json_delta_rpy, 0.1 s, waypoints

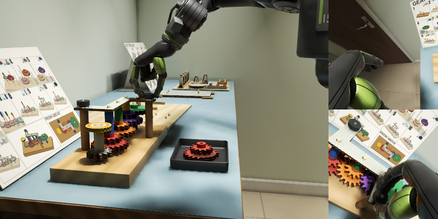R 388 -339 971, 0 0 -100, 84 -55 0, 22, tips 12 29 124, 24 66 125, 7 67 125, -10 40 62, -21 39 56. L 425 -45 1272, 0 0 -100, -100 0 0, 96, tips 15 12 123, 21 -106 124, 4 -106 125, -13 -107 122, -28 -104 102. Base. Camera 665 493 1108, -35 -91 -20, -93 36 0

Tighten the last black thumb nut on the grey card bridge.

{"right": {"position": {"x": 0.1, "y": -0.8, "z": -0.6}, "rotation": {"roll": -0.4, "pitch": 0.2, "yaw": -13.5}, "grip": 0.07, "thumb": {"thumb_x": 6.0, "thumb_y": 16.0, "thumb_z": -4.0}, "index": {"index_x": -1.0, "index_y": -6.9, "index_z": -2.1}, "middle": {"middle_x": -1.0, "middle_y": -10.0, "middle_z": -3.0}, "ring": {"ring_x": 0.0, "ring_y": 0.0, "ring_z": -3.0}, "little": {"little_x": 0.6, "little_y": 0.7, "little_z": -1.4}}, "left": {"position": {"x": -0.1, "y": -0.1, "z": 0.7}, "rotation": {"roll": -0.1, "pitch": 0.0, "yaw": 0.0}}, "base": {"forward": -0.4, "left": 0.3, "turn_left": 0.0}}
